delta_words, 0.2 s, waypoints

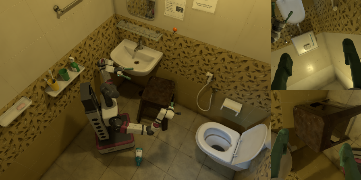R 225 1530 895, 13 70 70, -41 68 -61, 100. L -121 1320 1158, 97 14 -21, 22 -6 97, 100. Camera 2260, -5 81 59, 100 6 0

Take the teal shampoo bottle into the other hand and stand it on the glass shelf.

R right 12 down 19 near 45 tipnear 4 ccw 4 tipright 7 L right 0 tipaway 0
